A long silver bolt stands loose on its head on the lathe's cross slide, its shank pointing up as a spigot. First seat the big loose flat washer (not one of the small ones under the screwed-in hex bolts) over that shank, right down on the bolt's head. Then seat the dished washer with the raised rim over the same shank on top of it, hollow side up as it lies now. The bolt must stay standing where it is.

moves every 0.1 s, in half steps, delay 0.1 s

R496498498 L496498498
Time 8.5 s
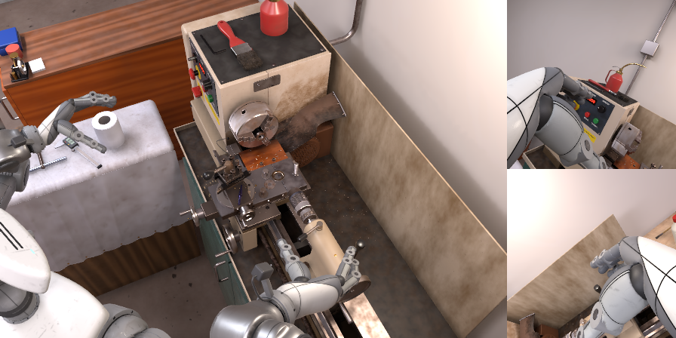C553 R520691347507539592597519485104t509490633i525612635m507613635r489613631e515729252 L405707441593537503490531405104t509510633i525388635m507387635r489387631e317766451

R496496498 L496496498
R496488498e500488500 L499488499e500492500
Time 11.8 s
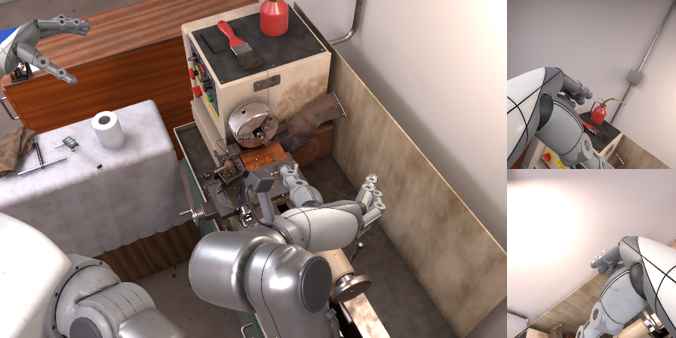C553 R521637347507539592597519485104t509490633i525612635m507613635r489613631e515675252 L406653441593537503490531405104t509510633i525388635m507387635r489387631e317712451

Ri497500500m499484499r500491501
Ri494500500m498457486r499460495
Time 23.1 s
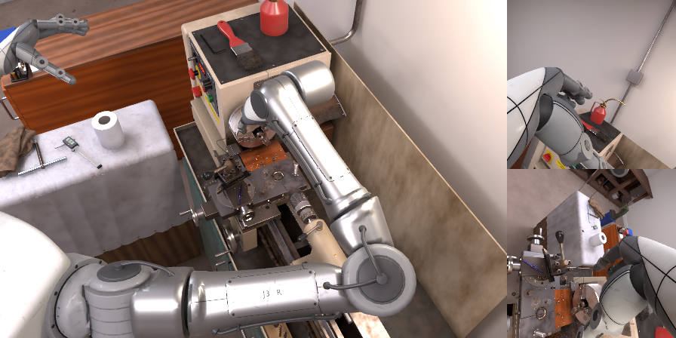C553 R501699423519594528405510530069t509492634i517608635m507547581r489543572e538669322 L405653440593537503490531405104t509510633i525388635m507387635r489387631e317711451

R517544533481500509500t502510500i500489499
R516544532480500511500t501510500i500490496
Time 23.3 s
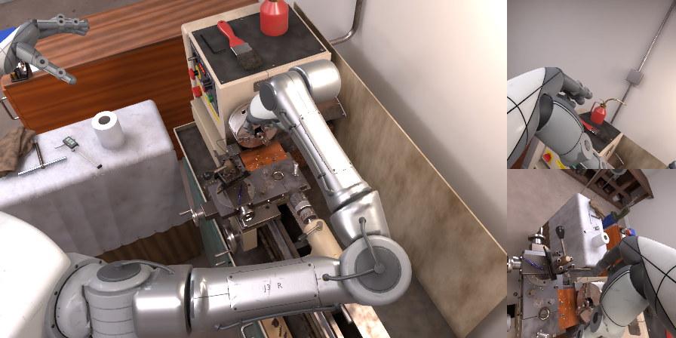C553 R504704426515596522405508529057t510499634i516599636m507547581r489543572e538673327 L405653441593537503490531405104t509510633i525388635m507387635r489387631e317711451

R513544529478500512500t502510497i500490493
R513546526477500511500t502510493i500490490
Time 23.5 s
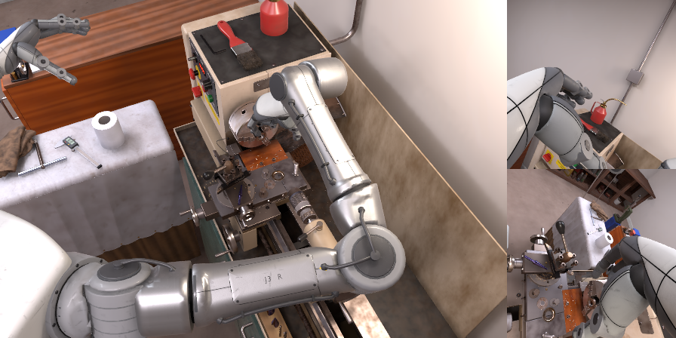C553 R505709430510598514404506529048t511505634i516591633m507547581r489543572e537676333 L406653441593537503490531405104t509510633i525388635m507387635r489387631e317711451

R511548523479500509500t503510490i501491492e487522556
R508548520480500511500t502510491i500496495
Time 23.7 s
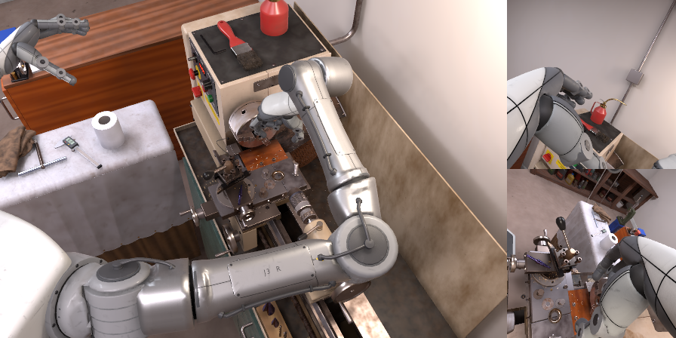C553 R507714432506600505404504528036t513513629i516584626m507547581r489543572e536679340 L405653441593537503490531405104t509510633i525388635m507387635r489387631e317711451

R508548517481500509500t501504496i500496499
R505548514483500508500t500501498
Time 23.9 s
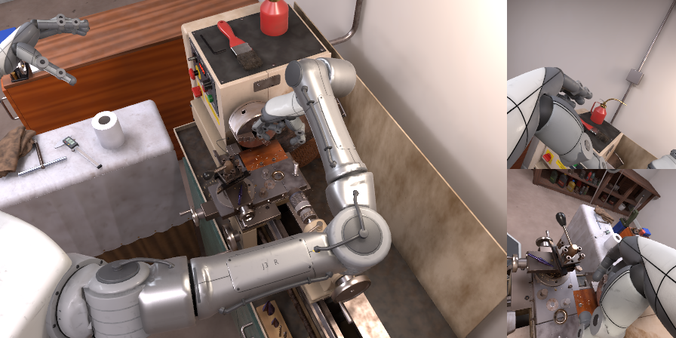C553 R508720434501600498404502528029t514519623i517581623m507547581r489543572e535681345 L405653441593537503490531405104t509510633i525388635m507387635r489387631e317711451

R504548510487500507500t500500499
R503548506493500504500t500502499
